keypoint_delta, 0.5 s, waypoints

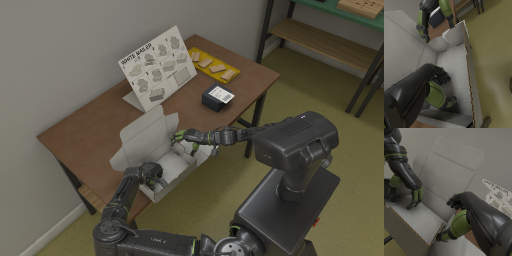R -52 1044 776, -55 83 -3, -78 -50 37, 80, tips 14 -4 124, 21 90 125, 4 90 125, -12 90 122, -28 91 108. L -158 1107 652, 0 100 0, -33 0 -94, 45, tips 15 -17 125, 21 -77 125, 4 -77 125, -13 -77 121, -27 -79 109. Base. Camera 1984, 0 76 65, 100 0 0

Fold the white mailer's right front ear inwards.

R469486476511494500532529481t502524501i500493501m500495500r500500500l501500500 L498512496501501505499501496t496496500i500501501m500500500r500501500l500500500 B500500500
